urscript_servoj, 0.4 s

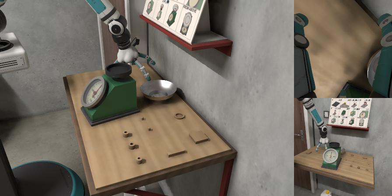R joints 24 36 108 18 23 76, 597 -204 78, 27 1 -96, -41 -90 -12, 158, tips 0 -108 135, 103 -33 135, 63 87 135, -63 88 135, -103 -33 135. Torso joints 730. Base. Camera 55 -1219 604, 45 74 -50, 85 -52 -1
servoj([0.4170, 0.6224, 1.8776, 0.3063, 0.4073, 1.3277])
rq_move(0)
set_thumb([0.000, -0.108, 0.135])
set_index([0.103, -0.033, 0.135])
set_middle([0.063, 0.087, 0.135])
set_ring([-0.063, 0.088, 0.135])
set_little([-0.103, -0.033, 0.135])
set_torso([0.730])
set_base([0.000, 0.000, 0.0000])

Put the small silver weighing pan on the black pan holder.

servoj([0.4204, 0.6687, 1.8670, 0.3362, 0.3733, 1.2916])
set_middle([0.064, 0.088, 0.135])
set_ring([-0.063, 0.087, 0.135])
set_little([-0.103, -0.033, 0.134])
